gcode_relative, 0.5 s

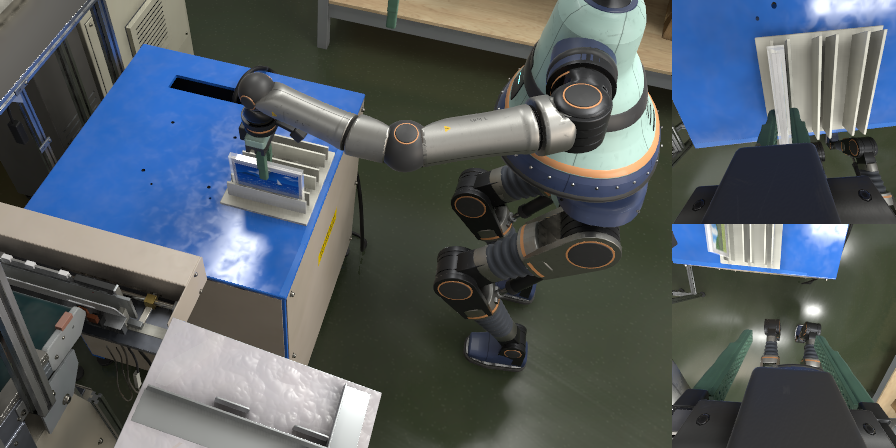R 403 81 413, 0 0 -100, 0 -100 0, 80. L 599 292 116, 0 -6 -100, 0 -100 6, 14. Camera 242 1138 1172, 14 -58 -81, -96 -28 4

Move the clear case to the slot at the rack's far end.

T2 G91 G1 X-0.2 Y-3.9 Z28.8 A3.4 B0.3 C0.4 S11.4
